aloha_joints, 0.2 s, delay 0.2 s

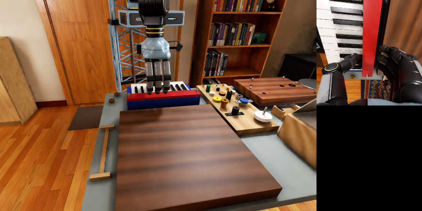R joints 6 40 -11 124 29 16 -28, 582 -138 74, 5 0 -100, 97 -24 5, 54, tips 0 -40 176, 30 38 178, 0 37 178, -30 37 178. Torso joints 580. Camera 1136 -387 337, -78 37 -51, 42 91 1
[0.105, 0.705, -0.187, 2.157, 0.509, 0.271, -0.490, 0.35, 0.000, -0.040, 0.176, 0.030, 0.038, 0.178, 0.000, 0.037, 0.178, -0.030, 0.037, 0.178, 0.580]

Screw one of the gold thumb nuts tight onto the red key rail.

[0.097, 0.699, -0.196, 2.155, 0.504, 0.282, -0.484, 0.35, 0.000, -0.040, 0.176, 0.030, 0.037, 0.178, 0.000, 0.037, 0.178, -0.030, 0.038, 0.178, 0.580]
